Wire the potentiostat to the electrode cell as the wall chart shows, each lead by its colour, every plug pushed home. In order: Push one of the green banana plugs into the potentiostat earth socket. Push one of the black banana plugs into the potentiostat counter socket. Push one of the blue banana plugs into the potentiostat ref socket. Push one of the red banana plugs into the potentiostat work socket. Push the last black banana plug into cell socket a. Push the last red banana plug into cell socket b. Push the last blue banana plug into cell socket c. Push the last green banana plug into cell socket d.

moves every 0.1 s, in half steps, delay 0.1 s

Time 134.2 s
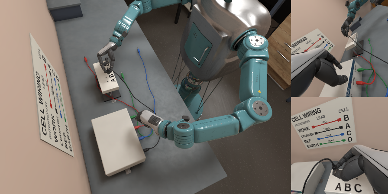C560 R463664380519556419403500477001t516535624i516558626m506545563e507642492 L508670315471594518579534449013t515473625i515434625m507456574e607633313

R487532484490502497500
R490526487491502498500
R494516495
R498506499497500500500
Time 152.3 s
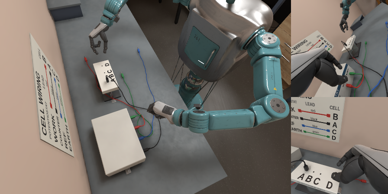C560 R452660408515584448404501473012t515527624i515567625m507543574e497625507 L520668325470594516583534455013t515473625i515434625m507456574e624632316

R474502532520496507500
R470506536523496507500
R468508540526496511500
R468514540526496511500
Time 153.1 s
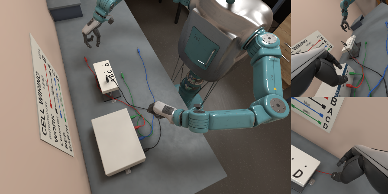C560 R438665424505598481406498467012t515527624i515567625m507543574e496623505 L520668325470594516583534455013t515473625i515434625m507456574e624632316

R467524526526496511500
R467526523527496509500
R466528518526496511500
R465530517524494509500
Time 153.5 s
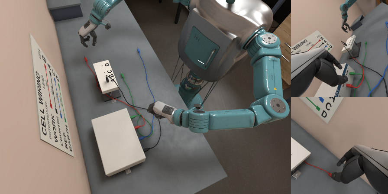C560 R431670430498600500407498463012t515527624i515567625m507543574e495623501 L520668325470594516583534455013t515473625i515434625m507456574e624632316

R461536518524494509500
R455540517523496510500
R454544515523496510500
R457548513522496509500
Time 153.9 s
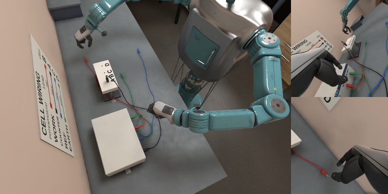C560 R422678435491598517408499460012t515527624i515567625m507543574e494624494 L520668325470594516583534455013t515473625i515434625m507456574e624632316

R461552512522496509500
R470554508523496510500
R481552505520496510500
R492548499513498507500
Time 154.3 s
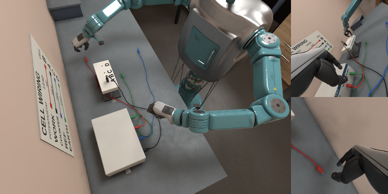C560 R415689437485593533410500457012t515527624i515567625m507543574e494629484 L520668325470594516583534455013t515473625i515434625m507456574e624632316

R499542496
R504534492
R504526492
R502516493500498500500
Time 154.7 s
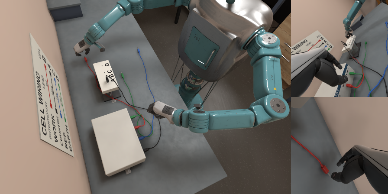C560 R414697437482592536410500457012t515527624i515567625m507543574e495634479 L520668325470594516583534455013t515473625i515434625m507456574e624632316

hold
hold
hold
R502510499
R502522496
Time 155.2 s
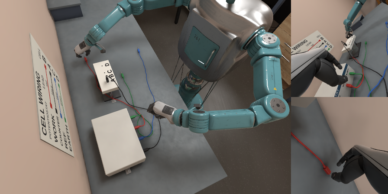C560 R414698436482592536410500456012t515527624i515567625m507543574e496635478 L520668325470594516583534455013t515473625i515434625m507456574e624632316

R502528496
R502528496
R500522497
R500518500
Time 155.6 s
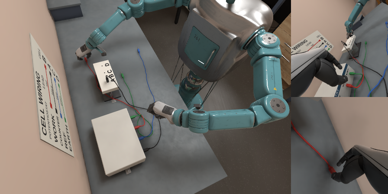C560 R415704435482592536410500456012t515527624i515567625m507543574e496637476 L520669325470594516583534455013t515473625i515434625m507456574e624632316

R502514499
R500510500
R500506500
R500504500
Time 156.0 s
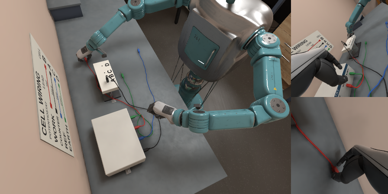C560 R415706435482591536410500456012t515527624i515567625m507543574e497639474 L520668325470594516583534455013t515473625i515434625m507456574e624632316

hold
hold
Rt501505500i500495500
hold
Rt500506500i500495500
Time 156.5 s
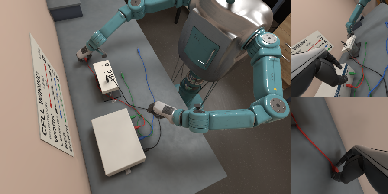C560 R415706435482592536410500456010t515529625i515565625m507543574e497639474 L520668325470594516583534455013t515473625i515434625m507456574e624632316

Rt501505500i501495500
Rt501505500i501495500
Rt501505500i501494500
hold
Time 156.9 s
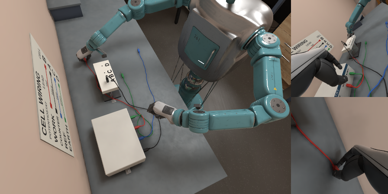C560 R415706435482592536410500456002t515534625i516560626m507543574e497639474 L520668325470594516583534455013t515473625i515434625m507456574e624632316

R500496503t501513495i502486495m500500499
R498486504t503526489i505474488m500500497
R496472505t504529486i506472485
R497462502t502522491i504479490m500500497
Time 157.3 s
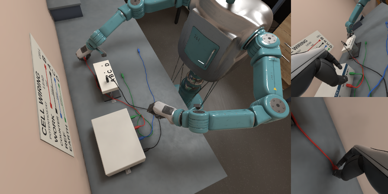C560 R414704436482591536410500456000t515536624i516557626m507543572e497639475 L520669325470594516583534455013t515473625i515434625m507456574e624632316

R498458501t501515494i502486494m500500497
R500456503t501515495m500500497
R501458502492502496500i502485494m500500497
R502456499482504493500m500500497
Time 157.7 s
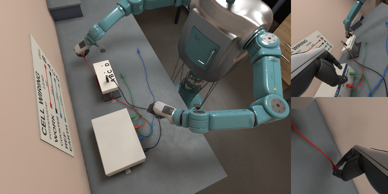C560 R414696436482592536410500456000t515536624i516558625m507543568e495634478 L520668325470594516583534455013t515473625i515434625m507456574e624632316

R504458495476504491500
R503460490473502491500m500500497
R503464485473502491500
R506464478473504491500
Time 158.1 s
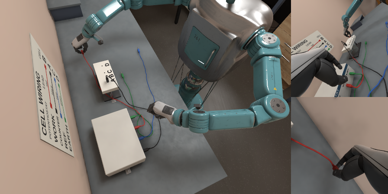C560 R415687434489598519409498458000t515536624i516558625m507544565e495630484 L520668325470594516583534455013t515473625i515434625m507456574e624632316

R506466475474504489500m500501498
R508468471474504489500
R507470470473502491500
R507472467473502491500
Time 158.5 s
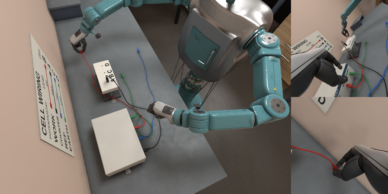C560 R417680427496600501408497461001t515536624i516558625m507545563e494628486 L520668325470594516583534455013t515473625i515434625m507456574e624632316

R507476470473504491500
R508478471473504491500
R508478471473504491500
R508480471473504491500
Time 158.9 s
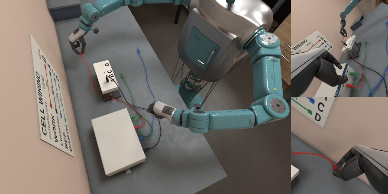C560 R419675420503598481407496464001t515536624i516558625m507545563e494628487 L520668325470594516583534455013t515473625i515434625m507456574e624632316

R510482470473502491500
R512484470473502491500
R514484469473504491500
R516484468473504491500
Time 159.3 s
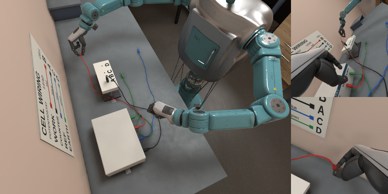C560 R421671413509592462406495467001t515536624i516558625m507545563e494629488 L520668325470594516583534455013t515473625i515434625m507456574e624632316

R519486465473502491500
R520490464473502491500
R520488464473504491500
R522490466473504491500
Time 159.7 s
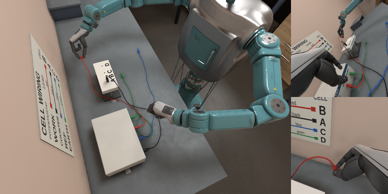C560 R425668405513582444405496470001t515536624i516558625m507545563e495632489 L520668325470594516583534455013t515473625i515434625m507456574e624632316

R523490467473504491500
R524494469474502489500
R526494468473502491500
R528498468474502492500
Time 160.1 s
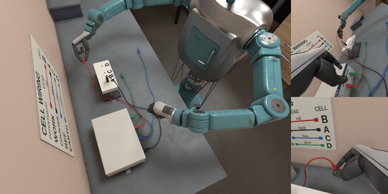C560 R430665398517569429404497474001t515536624i516558625m507545563e495635491 L520668325470594516583534455013t515473625i515434625m507456574e624632316

R533500467477504493500
R537502466480504493500
R546504465482502493500e502506509
R552504465484500495500
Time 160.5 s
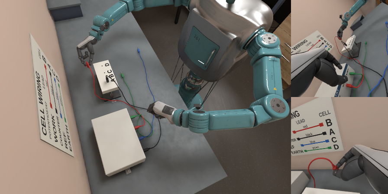C560 R438665390518555419403498477001t515536624i516558625m507545563e496639493 L520668325470594516583534455013t515473625i515434625m507456574e624632316

R552504470484500495500
R551506478485502494500
R545506486488502494500t503516495
R538506494489500496500
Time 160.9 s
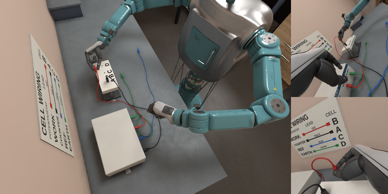C560 R449665384520545413403499478001t515536624i516558625m507545563e497642495 L520668325470594516583534455013t515473625i515434625m507456574e624632316

R533512500493500498500
R528518501496500498500
R524522502496500498500
R521520501
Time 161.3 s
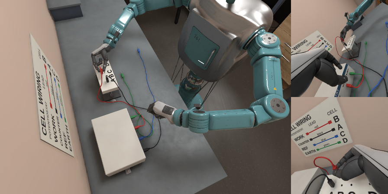C560 R455668384520541411402500478001t515536624i516558625m507545563e499648498 L520668325470594516583534455013t515473625i515434625m507456574e624632316

R514514502
R507506500
R503502500
hold
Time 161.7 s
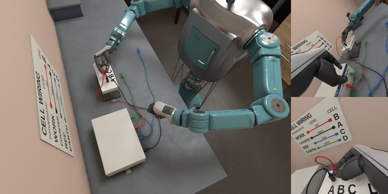C560 R458670384520540411403500478001t515536624i516558625m507545563e501652499 L520668325470594516583534455013t515473625i515434625m507456574e624632316

hold
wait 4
R500506503498502497500
R500510507496502495500
R502510506498500497500
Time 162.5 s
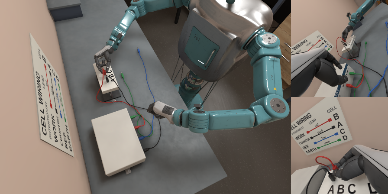C560 R458671384520539410402501478001t515536624i516558625m507545563e501652499 L520668325470594516583534455013t515473625i515434625m507456574e624632316

hold
hold
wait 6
R502502499
R502506499
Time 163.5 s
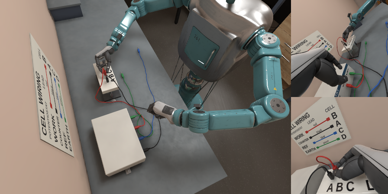C560 R458672385521538410402502478001t515536624i516558625m507545563e501653500 L520668325470594516583534455013t515473625i515434625m507456574e624632316

R500508500
R498506501
hold
hold
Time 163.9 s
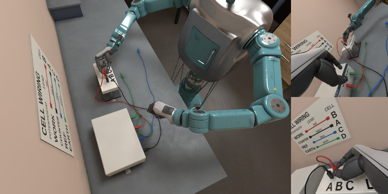C560 R458673385521538410402502478001t515536624i516558625m507545563e502654500 L520668325470594516583534455013t515473625i515434625m507456574e624632316

hold
R502502499
R502506499
R500508500
R498510501
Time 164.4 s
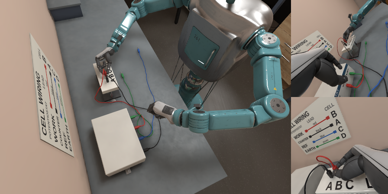C560 R458674385521538410402502478001t516536624i516558625m507545563e502654500 L520668325470594516583534455013t515473625i515434625m507456574e624632316

R500512500
R502514499t501519492i503483493
R502514499t501523490i504479491
R502512499t502526488i505476489
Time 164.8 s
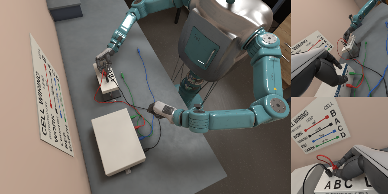C560 R458676385521538410402502478000t516536624i516558625m507545563e502655500 L520668325470594516583534455013t515473625i515434625m507456574e624632316

R500510500t502528487i505473487
R500512500t503531485i506470485
R500514500t503532484i507469483
R500518500i506469483
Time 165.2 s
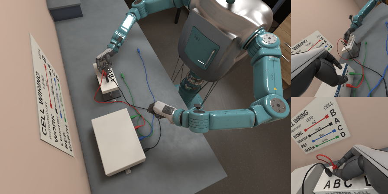C560 R458676385521538410402501478000t516537624i516558625m507545563e502655499 L521668325470594516583534455013t515473625i515434625m507456574e624632316

R500520500
R500522500
R500522500
R500524500
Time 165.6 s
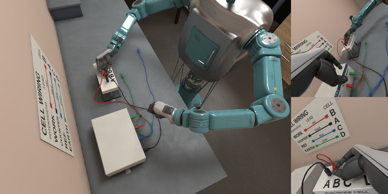C560 R458677385521537409402501478000t517537624i516558625m507545563e503656499 L521668325470594516583534455013t515473625i515434625m507456574e624632316

hold
hold
hold
R500508500
R501500502
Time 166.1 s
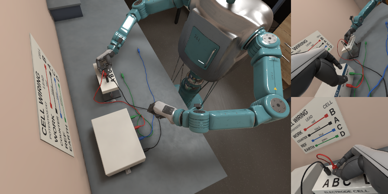C560 R458678385521537410402501478000t517537624i516558625m507545563e503656499 L521668325470594516583534455013t515473625i515434625m507456574e624632316

R500496500
R500494500
R500492500t502529486i506471486
R500490500t501522490i504478490m500501499
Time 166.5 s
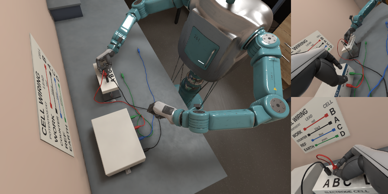C560 R458677385521538410402502478000t515537624i516558625m507545563e502656499 L520668325470594516583534455013t515473625i515434625m507456574e624632316

Rt501521491i504479491
Rt503524490i505475489
Rt504527487i505472486
Rt505530485i506469484m500500501
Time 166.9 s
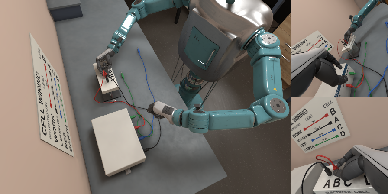C560 R458677385521539410402502478000t514537624i516558625m507546562e502655499 L520668325470594516583534455013t515473625i515434625m507456574e624632316

Rt505532485i506468483
Ri506468483
hold
R498498501
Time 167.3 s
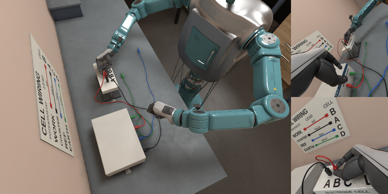C560 R458677385521539410402502478000t513537624i516558625m507546563e502655499 L520668325470594516583534455013t515473625i515434625m507456574e624632316

R498502501
hold
hold
Rt503517494i503483493
Rt499500500i500499500
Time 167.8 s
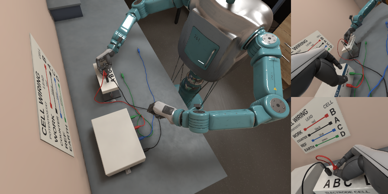C560 R458677385521538410402502478000t514537624i516558625m507546563e502655499 L520668325470594516583534455013t515473625i515434625m507456574e624632316

Rt500499500i500501500
Rt500499500i500502500
Rt500499499
Rt501498500i500502500
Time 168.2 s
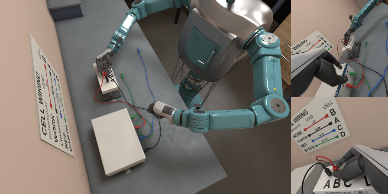C560 R458676385521538410402502478004t513534624i516560626m507546563e502655499 L520668325470594516583534455013t515473625i515434625m507456574e624632316

Rt501493500i499506500m500498503
Rt501493500m500499504
Rt501495500m499499507
Rt501499500i500501500m499500504
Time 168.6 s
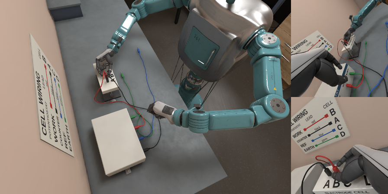C560 R458677385521538410402502478012t514528624i515566626m507544566e502655499 L520669325470594516583534455013t515473625i515434625m507456574e624632316

hold
Rm500500502
hold
Rm500500502
Rm500500502
R497498510m500500502
R494492522m500500502
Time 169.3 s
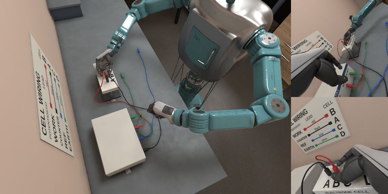C560 R458677385521538410402502478012t515527624i515567626m506544572e502655499 L520668325470594516583534455013t515473625i515434625m507456574e624632316

R491484534m500500502
R496476541504500502500
R499468548510500503500
R500456556515500503500
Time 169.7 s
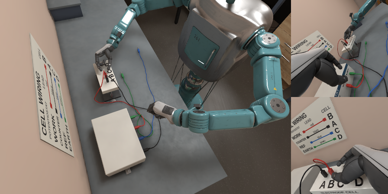C560 R457673393520540411402501479012t515527624i515566626m506543574e502652505 L520668325470594516583534455013t515473625i515434625m507456574e624632316

R499452561518498504500e497434552
R500456563518498504500
R502468559521498504500
R506486554526498505500
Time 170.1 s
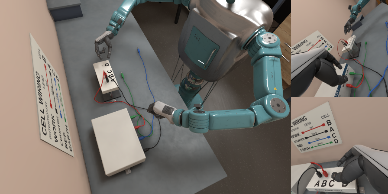C560 R457665406519552416402501479012t515527624i515566626m506543574e502640516 L520668325470594516583534455013t515473625i515434625m507456574e624632316

R509496548528498507500
R514504545528500507500
R517504545528500507500
R520506543528498507500
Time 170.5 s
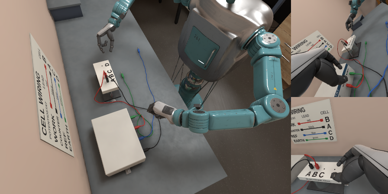C560 R459665416517568428402501478012t515527624i515566626m506543574e504634523 L520669325470594516583534455013t515473625i515434625m507456574e624632316

R523506540530498507500
R523508540530500507500
R525508539528500507500
R528510537528498507500
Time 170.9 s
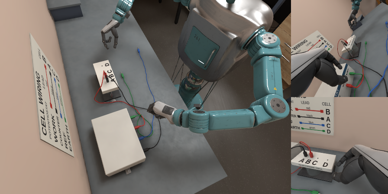C560 R463667426513582444402500478012t515527624i515566626m506543574e506631527 L520669325470594516583534455013t515473625i515434625m507456574e624632316

R530512535529498505500
R530514535529500505500
R530514532528500507500
R532516531528498507500
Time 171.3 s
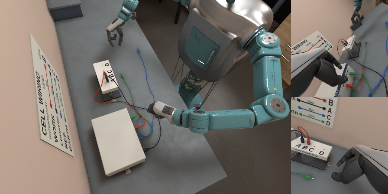C560 R469670434509592462402501478012t515527624i515566626m506543574e507629529 L520668325470594516583534455013t515473625i515434625m507456574e624632316

R533516530529498505500
R530516530530500507500
R529516528530500507500
R529518528528498507500
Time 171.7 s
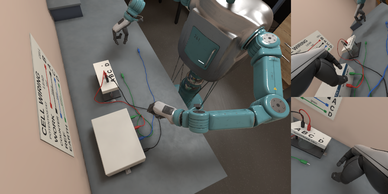C560 R476673442504598482403500478012t515527624i515566626m506543574e507629529 L520668325470594516583534455013t515473625i515434625m507456574e624632316

R531520527528498507500
R532524526529500505500
R531526524529500505500e486502478
R531528524529500505500
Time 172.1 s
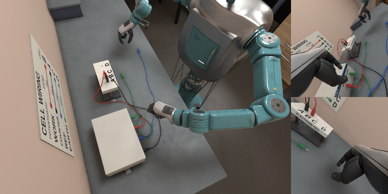C560 R482678448500600503403500477012t515527624i515566626m506543574e506630527 L520668325470594516583534455013t515473625i515434625m507456574e624632316

R533530523529500508500
R535532523528500507500
R535536523528500507500
R534536522528500507500
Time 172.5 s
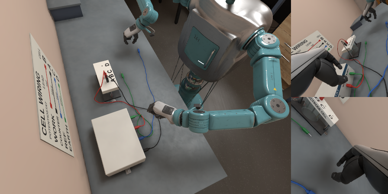C560 R489684454494597523403500477012t515527624i515566626m506543574e503632522 L520668325470594516583534455013t515473625i515434625m507456574e624633316

R533534517526498505500
R534532514524498505500e487512460
R531532511521500504500e487504460
R527532509517500502500e487502460
